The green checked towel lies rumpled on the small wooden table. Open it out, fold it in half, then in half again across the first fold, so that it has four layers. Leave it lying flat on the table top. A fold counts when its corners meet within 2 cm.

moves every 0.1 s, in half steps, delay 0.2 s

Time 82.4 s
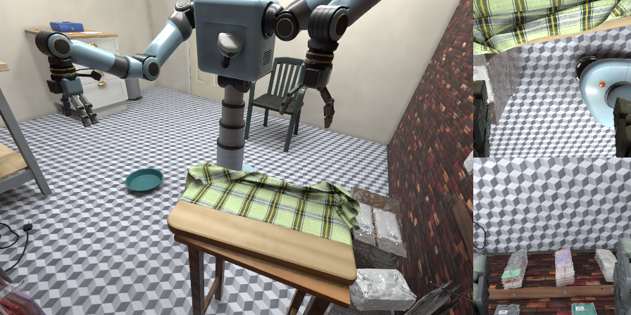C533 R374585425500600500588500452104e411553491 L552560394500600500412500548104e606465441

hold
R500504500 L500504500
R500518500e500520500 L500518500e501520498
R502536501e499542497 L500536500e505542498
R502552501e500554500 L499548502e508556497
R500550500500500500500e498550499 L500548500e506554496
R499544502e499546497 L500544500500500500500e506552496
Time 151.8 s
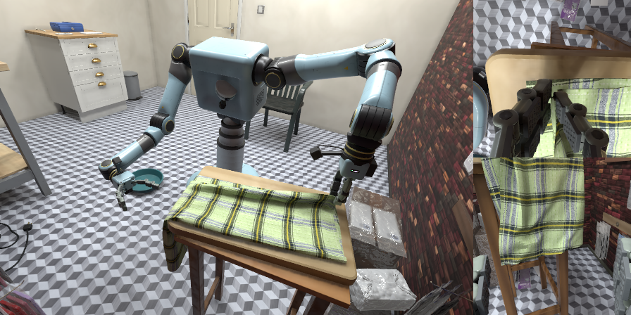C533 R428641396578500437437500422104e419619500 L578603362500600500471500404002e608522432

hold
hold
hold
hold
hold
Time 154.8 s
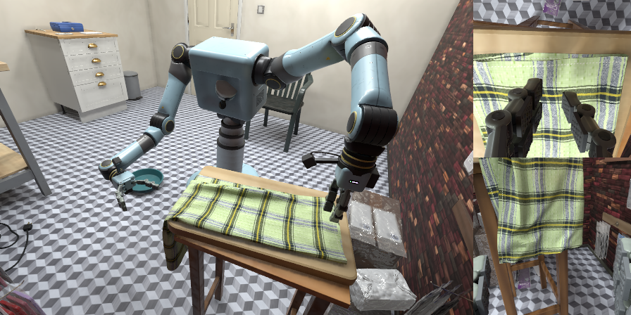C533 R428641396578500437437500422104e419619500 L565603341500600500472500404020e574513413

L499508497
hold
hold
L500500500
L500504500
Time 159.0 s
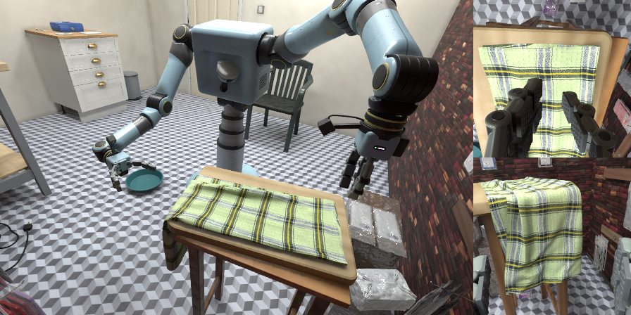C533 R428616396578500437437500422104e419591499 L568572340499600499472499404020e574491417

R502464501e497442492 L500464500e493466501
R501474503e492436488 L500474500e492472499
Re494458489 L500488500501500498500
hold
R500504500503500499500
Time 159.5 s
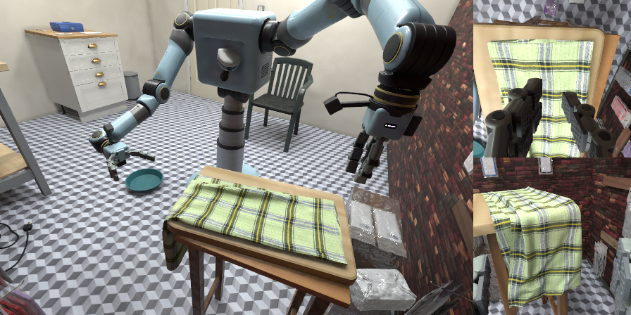C533 R428608396578500437437500422104e417576496 L568564340499600499472499404020e572483416

hold
hold
hold
L501498503
R499498502 L508496506500504500500
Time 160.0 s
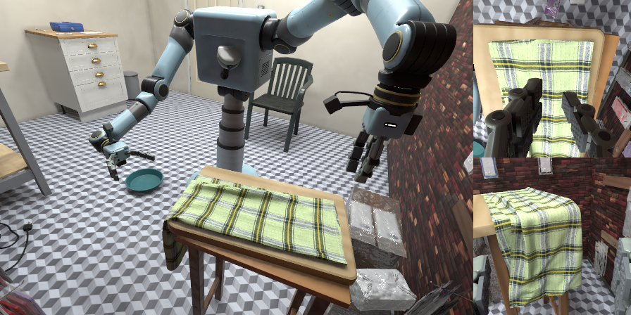C533 R428609396578500437437501422104e417576496 L568565340500600500472500404020e571483416

L520492510502508501500
L532488518504514502500
L543486527506518502500
L551486534506524502500
L557486539507530503500
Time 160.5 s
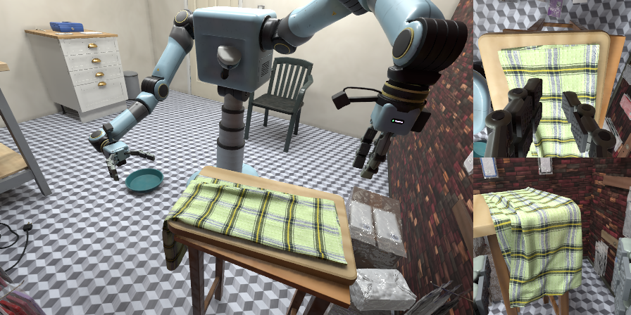C533 R428609396578500437437501422104e417576496 L575563344499600502463502407020e578482419

L560488547509536504500
L564492555510542506500
L562498563511550509500
L558506568511556511500
L551514569509562515500
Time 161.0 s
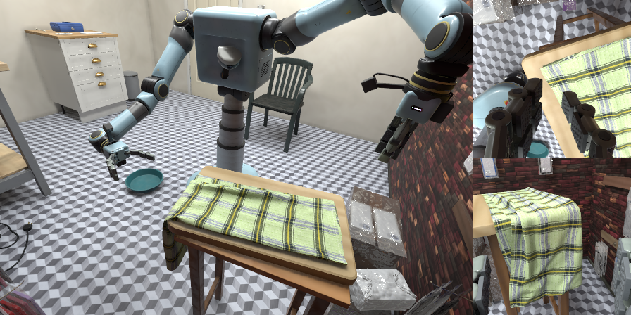C533 R428608396578500437437501422104e417576496 L591561357496599511432505427020e596482428

L540520569507570518500
L528528568507576520500
L513534562504582521500
L497538553501588524500
L480540543496594524500
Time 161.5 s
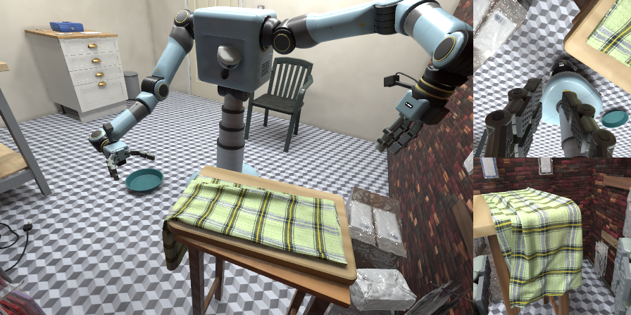C533 R428608396578500437437501422104e417576496 L601567375489597521401492485020e616497441

L463542530490598524500e523608516
L451542514484598522500e508614506
Re500500500 L441544497480590517500e488620497
L432550480476580510500
L426560469474568506500
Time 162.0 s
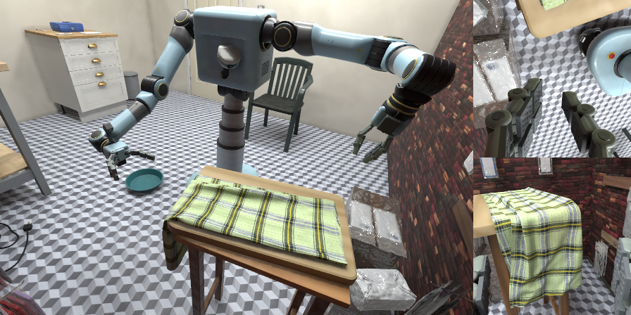C533 R428608396578500437437501422104e417575496 L590579380489597520430478568020e621526444

L419568466475554503500
L412572467478544501500
L403570468476538501500
L397560472476534501500
L393546477476532501500
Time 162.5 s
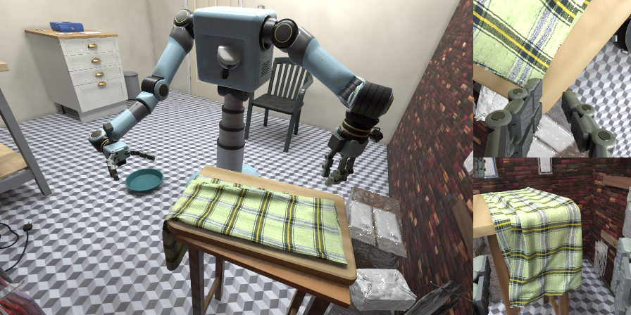C533 R428609396578500437437501422104e417576496 L565598371492600501477497597020e604558440

L390532478477530499500
L387522479475528498500
L390510484477526499500
L394500488477522499500
L400490490478520500500
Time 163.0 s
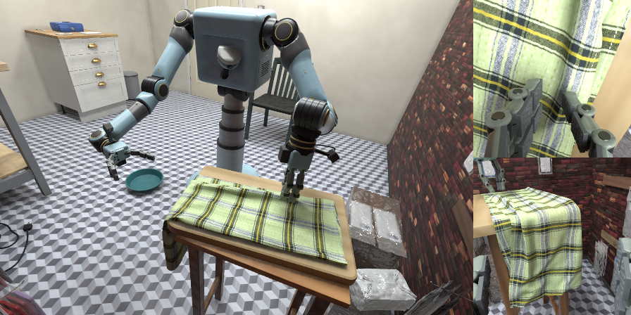C533 R428608396578500437437501422104e417576496 L535605365491598482504518598020e578578440

L405484495481518499500
L413478496481516499500
L422476500484514497500
L432474502486512498500
L442474504487510499500
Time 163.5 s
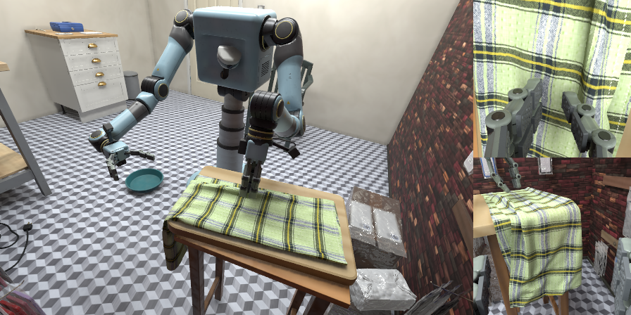C533 R428608396578500437437501422104e417576496 L511600364489594468520534592020e553585442

L451476503489508500500
L460478503492506499500
L468482504494504500500
L479486504494504500500
L488492502
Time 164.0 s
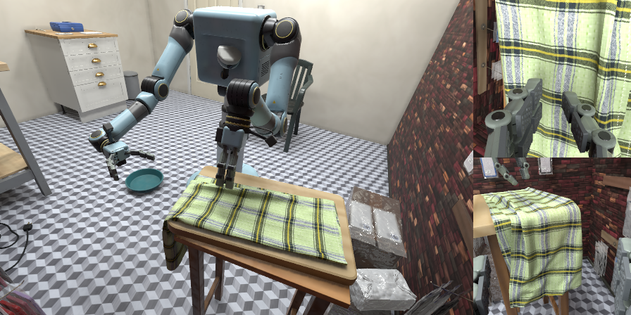C533 R428608396578500437437501422104e417576496 L499594364488591461526541587020e540586444

hold
hold
hold
L492508514500500500517
L485518524502500501534
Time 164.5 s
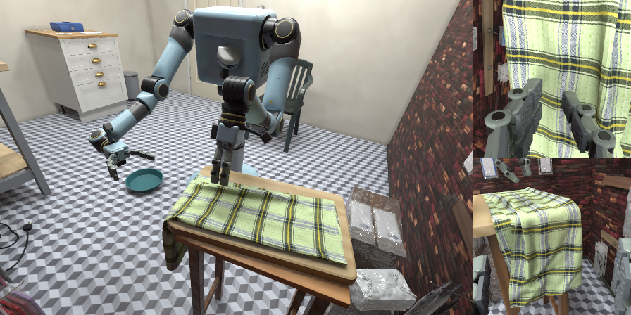C533 R428608396578500437437501422104e417576496 L498593364488591460527542587020e538586445

L481522529503500499500
L482526527503500499530
L485532524
L490536518
L496522509
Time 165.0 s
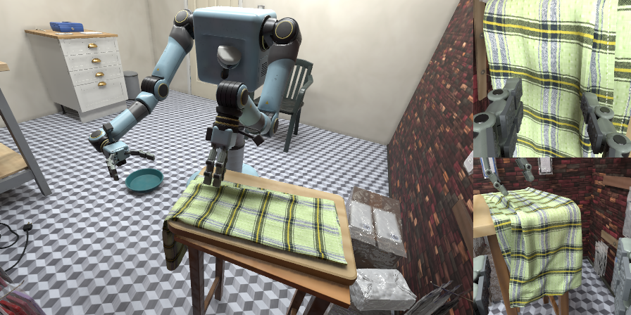C533 R428608396578500437437501422104e417576496 L494601372488591461527541587060e534590452

hold
hold
L499500502
L499504502
L500508500
L502510501
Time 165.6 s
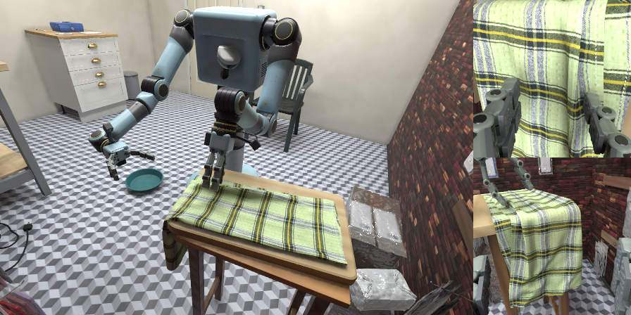C533 R428608396578500437437501422104e417576496 L493603372488591461527541587060e534591455

L502510501
L500510500
L500510500
L499512502
L501510503
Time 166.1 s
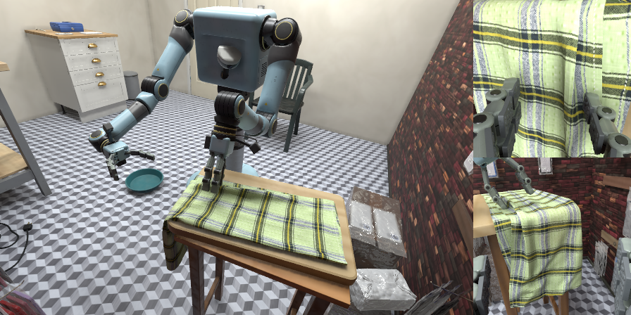C533 R428608396578500437437501422104e417576496 L493606372488591461527541587060e534592456

L500498500
hold
hold
hold
hold
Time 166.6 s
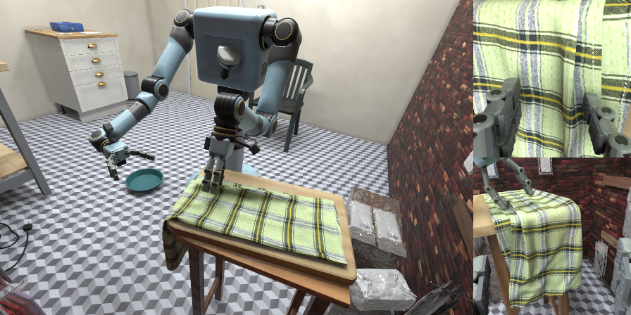C533 R428608396578500437437501422104e417576496 L493607372488591461527540587060e534592456

hold
L504500512
L506498522
L506490518
L503476508
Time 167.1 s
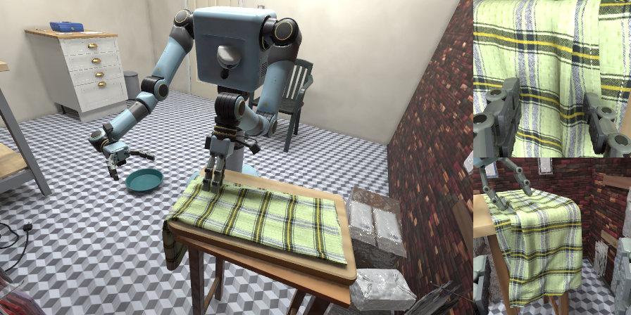C533 R428608396578500437437501422104e417576496 L494607375488591461527541587060e535593458

L504452510
L506436518
L505454515
L501484507
hold
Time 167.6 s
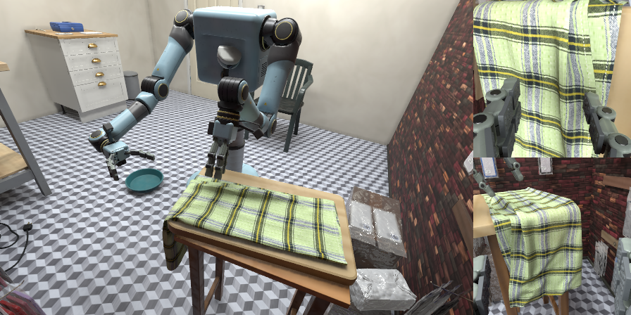C533 R428608396578500437437501422104e417576496 L495595378488591461527541587060e533592456

hold
hold
hold
L502496527491520496500
L505496554483538493500
L507496566481544494500
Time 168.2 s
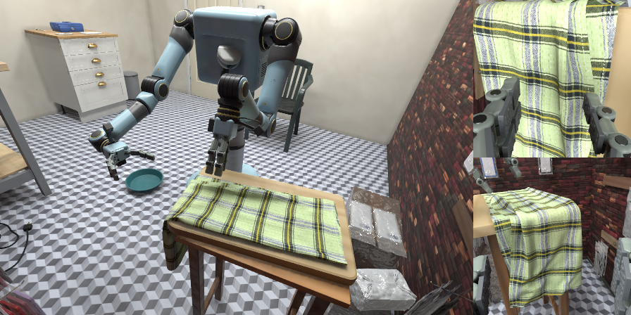C533 R428609396578500437437501422104e417576496 L495595380487591460532542585060e534593458

L506498563481546494500
L506500563480546491500
L503504564480546491500
L501512564479546493500
L500524561481546494500
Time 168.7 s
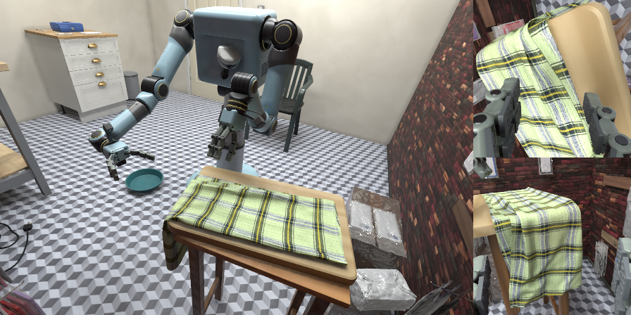C533 R428608396578500437437501422104e417576496 L496595399472583451568553550060e540600478

L499534560480544496500
L497542559477544497500
L496550557477544497500
L495560554477544497500
L489578541479538498500
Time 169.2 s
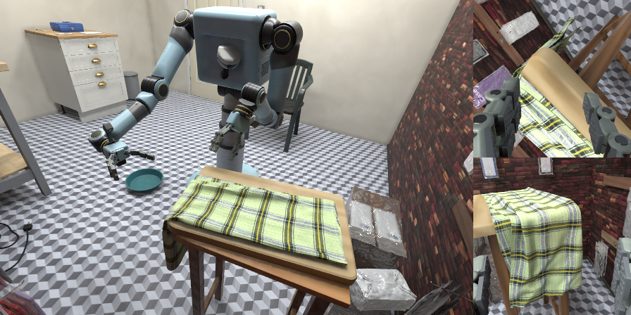C533 R428608396578500437437501422104e417576496 L496607415454574451583555506060e553601503

L486592529482530497500
L481600514486518498500
L478604500490510498500
L477606493492508499500
L475602487490506498503
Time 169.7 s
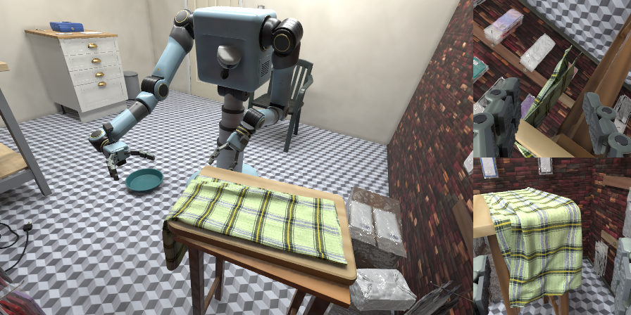C533 R428608396578500437437501422104e417576496 L491633419446569451583552481060e559598518

L474592478486504496503
L472580469483502493500
L468570456478500491500
L467562449476498490503
L466558447475498487500
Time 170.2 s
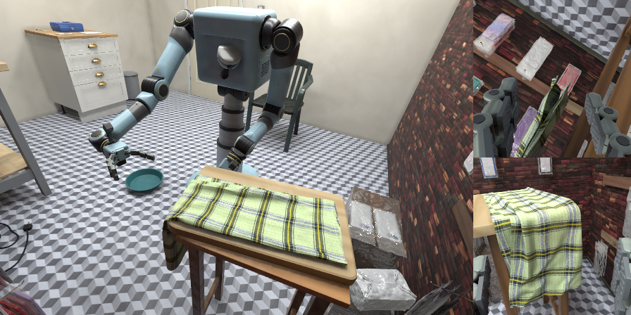C533 R428608396578500437437501422104e417576496 L483656411448563442585543470064e551600513

L466552451477498488500
L477532471485500494500
hold
L501500498
hold
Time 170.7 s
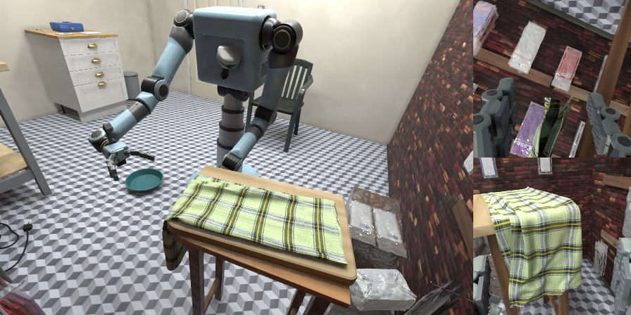C533 R428608396578500437437501422104e417576496 L478664403452557433588533465066e543601505

L498500495499500497506
L494500484490502494500
L488502471480504490507
L487502464478506486500
L486500461477506484500
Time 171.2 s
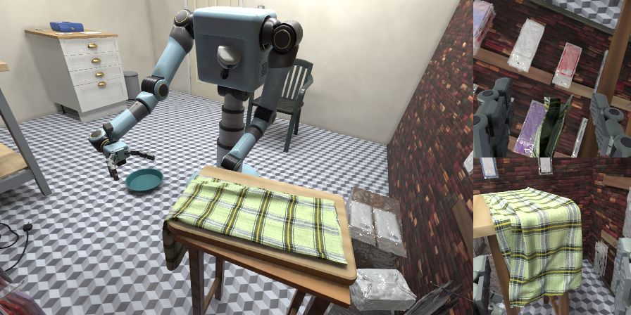C533 R428608396578500437437501422104e417576496 L476665400453554430588526462074e541601502

L486498461479506483500
L484498461481508483500
L486496461485508485500
L488496462488504486500
L489498463490502487500
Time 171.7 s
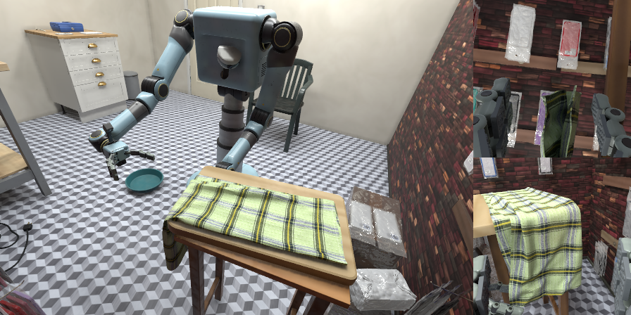C533 R428608396578500437437501422104e417576496 L472665388456547423588503452074e536601492

L491498466491502490500
L496498479494502493500
hold
hold
hold
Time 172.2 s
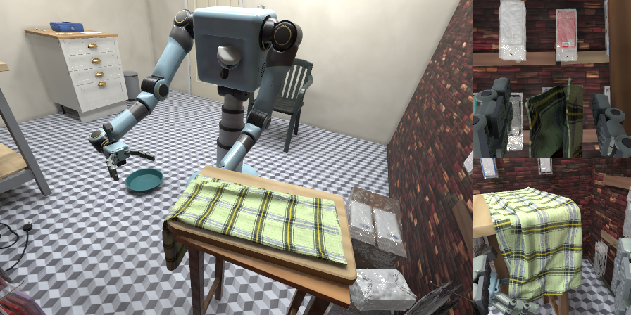C533 R428608396578500437437501422104e417576496 L471664382458546422587495451074e533600485

hold
hold
L498490506500500500484
L495482511499500502460
L498486510499500502460
L501494503500500500460
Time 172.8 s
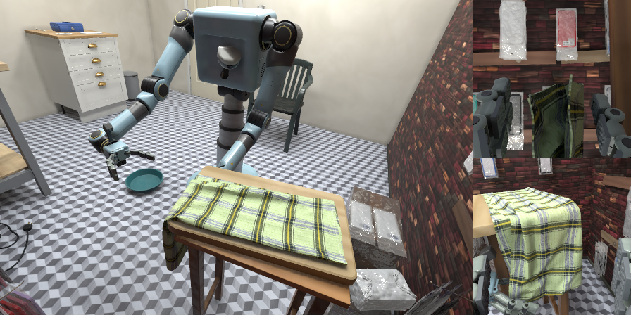C533 R428608396578500437437501422104e417576496 L470662384458545421587496451060e533600487

L500498500500500500460
L500498500500500500460
L500498500
hold
hold
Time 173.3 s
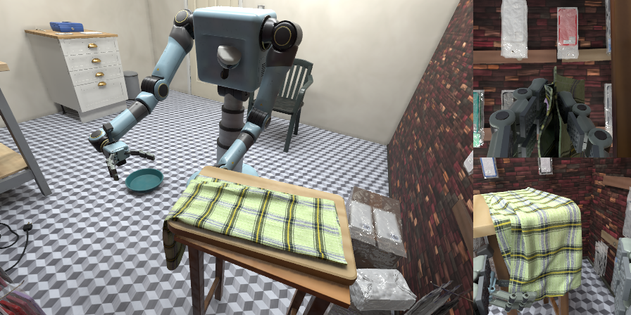C533 R428608396578500437437501422104e417576496 L470662384458546421587496451003e533600488

hold
hold
hold
hold
hold
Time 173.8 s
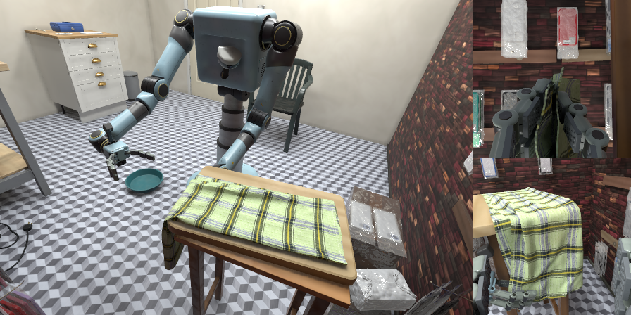C533 R428608396578500437437501422104e417576496 L470662384458545421587496451003e533600488

hold
hold
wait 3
L516502518503494514500
L531502535505490528500
L540494545512486540500
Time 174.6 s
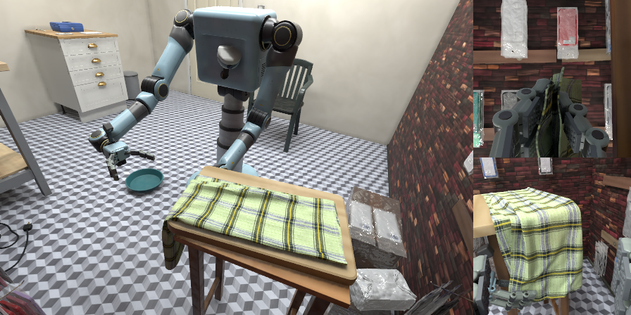C533 R428609396578500437437501422104e417576496 L472663386457544421588503453003e534601489

L539484542517482546500
L536472539517480546500
L534460534513482540500
L528448527510488528500
L519438521506494518500
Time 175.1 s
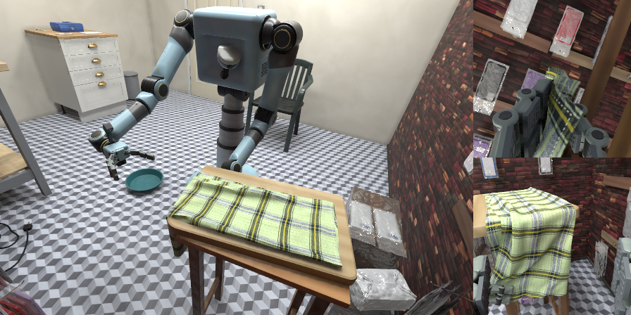C533 R428608396578500437437501422104e417576496 L481658396454538419587539469003e544601503

L509432515507502509500
L500430511508506506500
L488438512519508506500
L477448519528512510500
L463446526533520514500
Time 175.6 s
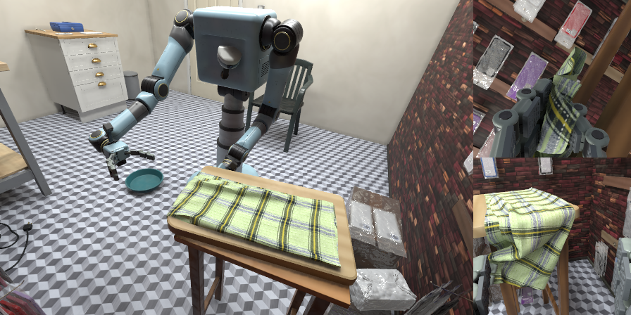C533 R428608396578500437437501422104e417576496 L482640401449543425582552475002e548600512

L453442530532528518500
L445438533532530518500
L442436534532526516500
L439434522529524512500
L435434505526522511500
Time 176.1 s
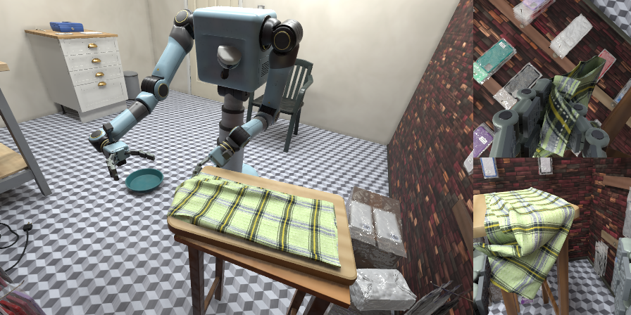C533 R428608396578500437437501422104e417576496 L470625408431553451569568475002e545601508

L440434483528510516500
L447434465533494525500
L458430450536482533500
L471424440539476536500
L487420438543468538500
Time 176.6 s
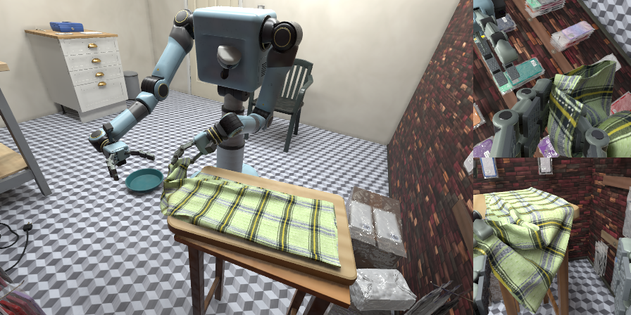C533 R428608396578500437437501422104e417576496 L455607403419549467553585495002e536601490

L498416443544460536500
L510410446544454536500
L521406446543452538500
L532406444541450541500
L539408443539448540500
